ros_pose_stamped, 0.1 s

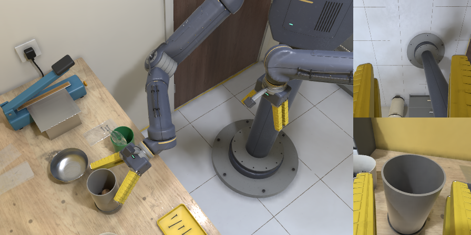R 795 -502 127, 80 -54 -26, -56 -83 0, 110. L 439 -85 214, 0 0 -100, -51 -86 0, 110. Camera 1137 -160 1140, -54 -17 -83, -30 95 0
right_pose: {position: {x: 0.7953, y: -0.5024, z: 0.1275}, orientation: {x: 0.760, y: -0.231, z: 0.581, w: 0.178}}
right_gripper: {position: 0.1102}
left_pose: {position: {x: 0.4388, y: -0.0846, z: 0.2141}, orientation: {x: 0.965, y: -0.264, z: 0.000, w: 0.000}}
left_gripper: {position: 0.1101}

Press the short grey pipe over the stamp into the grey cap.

right_pose: {position: {x: 0.7829, y: -0.4930, z: 0.1336}, orientation: {x: 0.760, y: -0.231, z: 0.581, w: 0.178}}
right_gripper: {position: 0.1097}
left_pose: {position: {x: 0.4386, y: -0.0846, z: 0.2140}, orientation: {x: 0.965, y: -0.264, z: 0.000, w: 0.000}}
left_gripper: {position: 0.1102}
